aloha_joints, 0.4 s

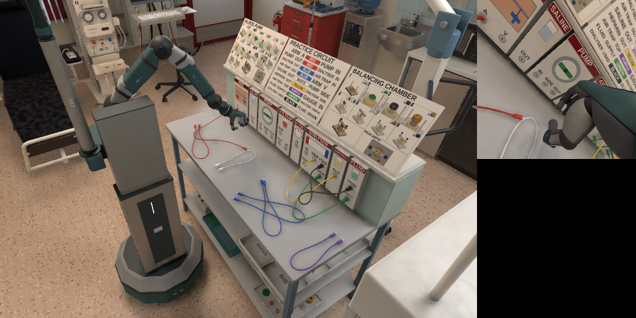R joints 106 38 111 -13 -14, -100 -566 1019, -18 -9 -98, -9 -99 10, 15, tips 17 26 107, 17 68 108, 6 43 74. Torso joints 772. Base. Camera -1289 194 1978, 65 -41 -64, -53 -85 0
[1.858, 0.664, 1.940, -0.230, -0.242, 0.15, 0.017, 0.026, 0.107, 0.017, 0.068, 0.108, 0.006, 0.043, 0.074, 0.772, 0.000, 0.000, 0.000]

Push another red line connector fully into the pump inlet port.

[1.835, 0.740, 1.914, -0.331, -0.507, 0.15, 0.017, 0.026, 0.107, 0.017, 0.068, 0.108, 0.006, 0.043, 0.074, 0.772, 0.000, 0.000, 0.000]
